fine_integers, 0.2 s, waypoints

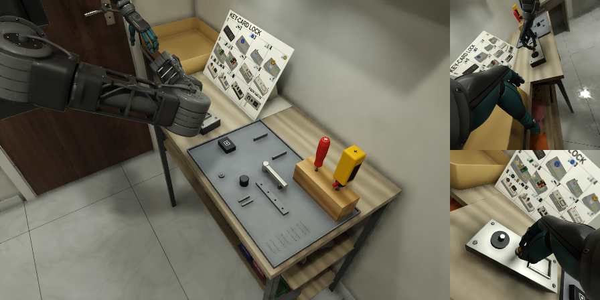R 493 35 65, -5 2 -100, 99 15 -5, 8, tips 15 35 124, 23 59 126, 7 57 126, -10 43 55. L 454 394 149, 0 0 -100, -42 91 0, 96, tips 15 12 123, 21 -106 124, 4 -106 125, -13 -107 122. Base. Camera 93 -871 783, 37 60 -71, 85 -53 -1
49326,3523,6475,-20105,-23467,255,814,1527,3491,12437,2345,5930,12551,665,5679,12562,-991,4315,5536,45380,39366,14910,6831,-30640,51,9600,1507,1206,12306,2108,-10569,12422,399,-10623,12529,-1252,-10687,12156,0,0,0

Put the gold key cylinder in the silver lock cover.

49301,3563,6520,-20177,-23391,329,0,1527,3691,12387,2345,5730,12501,665,5479,12512,-989,4318,5529,45306,39406,14959,6817,-30683,100,9600,1504,1197,12309,2111,-10565,12424,396,-10618,12530,-1256,-10690,12154,52,-1,0
